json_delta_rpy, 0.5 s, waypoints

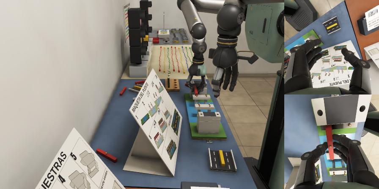R 369 -103 99, 0 -1 -100, -99 12 0, 8, tips 0 -16 145, 23 9 146, 0 9 146, -23 10 146. L 402 353 303, 0 0 -100, 64 77 0, 54, tips 0 36 145, 23 -36 147, 0 -35 146, -23 -35 146. Base. Camera 678 1082 636, -1 -90 -43, -100 2 -3

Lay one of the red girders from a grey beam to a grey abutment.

{"right": {"position": {"x": -0.2, "y": -0.1, "z": -2.0}, "grip": 0.10, "thumb": {"thumb_x": 0.0, "thumb_y": -3.3, "thumb_z": 0.5}, "index": {"index_x": 0.0, "index_y": 2.2, "index_z": 0.2}, "middle": {"middle_x": 0.0, "middle_y": 2.3, "middle_z": 0.2}, "ring": {"ring_x": 0.0, "ring_y": 2.2, "ring_z": 0.2}}, "left": {"position": {"x": 0.1, "y": 0.0, "z": -0.1}, "thumb": {"thumb_x": 0.0, "thumb_y": 1.1, "thumb_z": 0.0}, "index": {"index_x": 0.0, "index_y": 0.3, "index_z": 0.0}, "middle": {"middle_x": 0.0, "middle_y": -0.6, "middle_z": 0.0}, "ring": {"ring_x": 0.0, "ring_y": 0.2, "ring_z": 0.1}}}
